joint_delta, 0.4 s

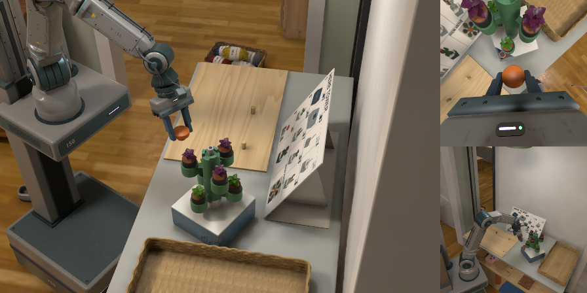R joints 22 17 34 111 -27 40 43, 564 36 249, 31 -8 -95, -26 -97 0, 46. Torso joints 505. Camera 1448 -886 1399, -45 56 -69, 80 60 -3

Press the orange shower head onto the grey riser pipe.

R547574551295528627317490
